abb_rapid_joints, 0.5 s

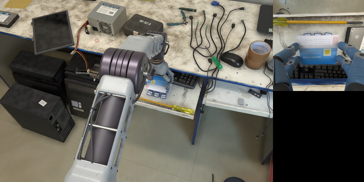R joints -4 69 60 0 52 -86, 1020 53 73, 0 0 -100, 0 100 0, 88, tips 18 -52 147, 18 53 147, -18 53 147, -18 -54 147. Torso joints 383. Camera 314 -191 1038, 53 27 -81, 34 -94 -9
MoveAbsJ [-4.2,68.6,59.6,0.0,51.7,-85.8], vmax, fine, tool0;
g_MoveTo 88.3;
Set_thumb [18.4,-51.6,147.0];
Set_index [18.4,52.7,147.0];
Set_middle [-18.4,52.5,147.1];
Set_ring [-18.4,-53.7,146.8];
Set_torso [383.1];

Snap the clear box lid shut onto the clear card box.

MoveAbsJ [-4.2,72.1,57.9,0.0,50.0,-85.8], vmax, fine, tool0;
g_MoveTo 73.3;
Set_thumb [18.4,-35.8,146.9];
Set_index [18.4,26.4,145.8];
Set_middle [-18.4,26.3,145.8];
Set_ring [-18.4,-26.4,145.7];
